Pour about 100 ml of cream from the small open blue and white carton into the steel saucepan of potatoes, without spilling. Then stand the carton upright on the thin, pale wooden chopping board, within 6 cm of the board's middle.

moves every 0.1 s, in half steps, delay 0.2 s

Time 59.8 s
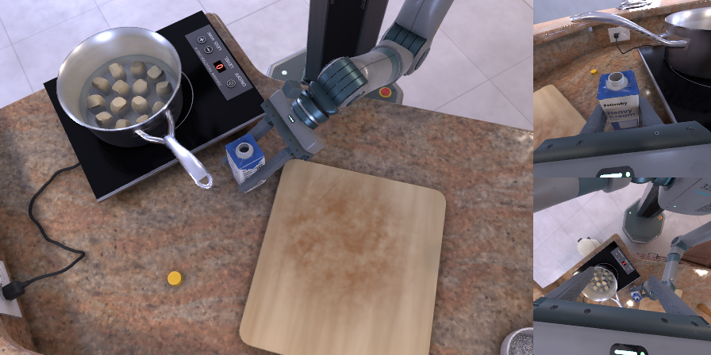C568 R469602414500600500597500475128e401575445 L479706333425550456449500586055e575718419

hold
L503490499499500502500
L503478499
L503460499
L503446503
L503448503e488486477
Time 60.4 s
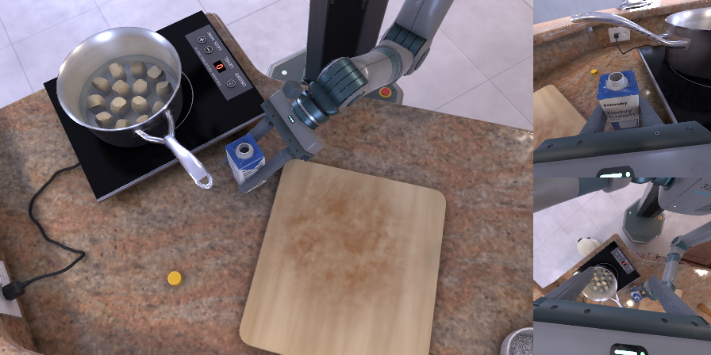C568 R469602414500600500597500475128e401575445 L480705333425550456449500586055e575718418

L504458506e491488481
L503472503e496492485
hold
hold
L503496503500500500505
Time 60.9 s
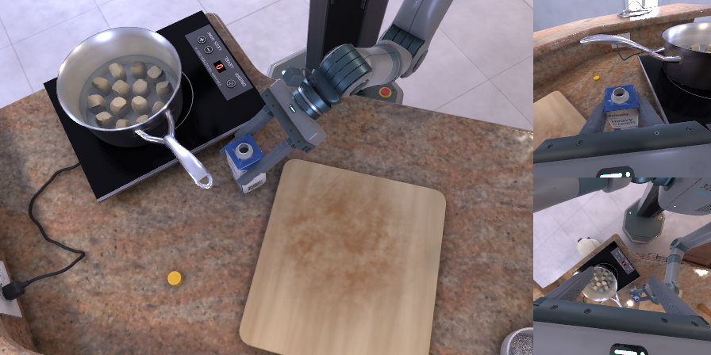C568 R469602414500600500597500475128e401575445 L480697333425550456449500586056e572715415

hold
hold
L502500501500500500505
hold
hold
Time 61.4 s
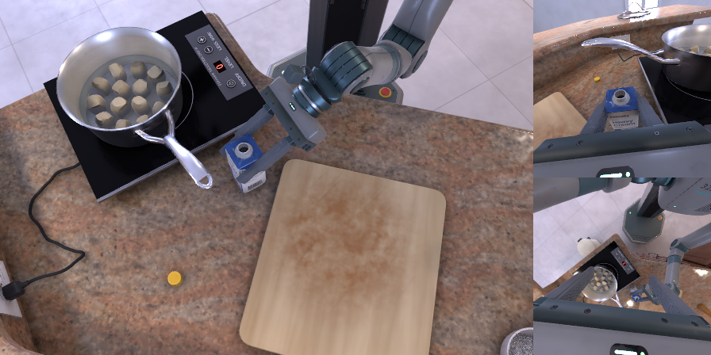C568 R469602414500600500597500475128e401575445 L480696333425550456449500586054e572715415

L502500501500500500540
L502500501498500499540
L502500501498500499540
L504498502500500500516
L504496502
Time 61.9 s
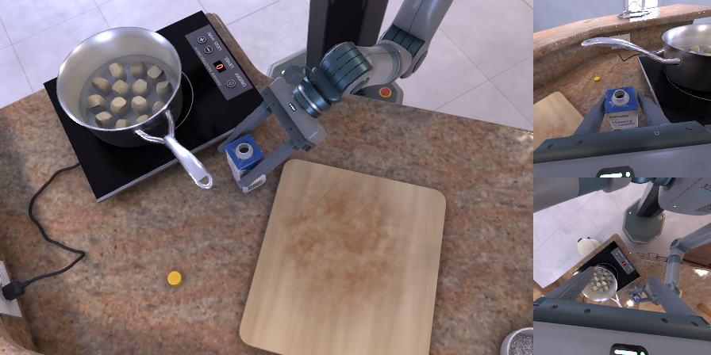C568 R469602415500600500597500475128e401575445 L480696333425550456449500586084e572715415

hold
hold
hold
L504510502498500499500
L506524502498502499500
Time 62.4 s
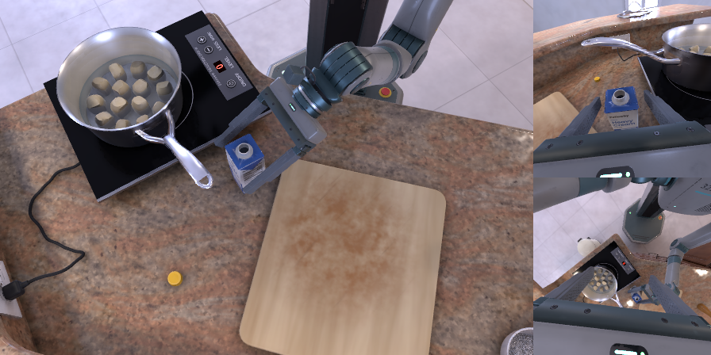C568 R469602415500600500597500475128e401575445 L480696333425550456449500586100e572715415

L507540503
L506548502500502500496
L504544502
L503536503499500502496e514510513
Le510506507
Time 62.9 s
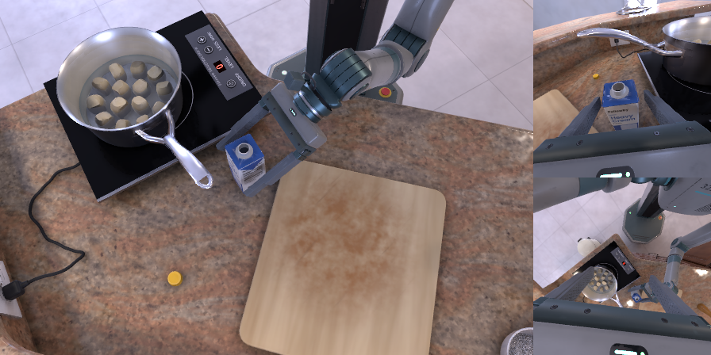C568 R469602415500600500597500475128e401575445 L480701333425550457450501587096e574717417

L503508503499500502496
L503502503500500500500
L504500502500500500496
hold
L502498501500500500496
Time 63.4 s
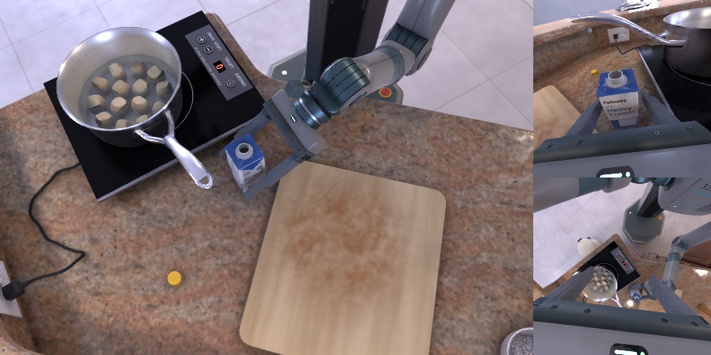C568 R469602414500600500597500475128e401575445 L480706334425550457450500587088e576718419

hold
L502496501500500500496
hold
L502498501500500500496
hold
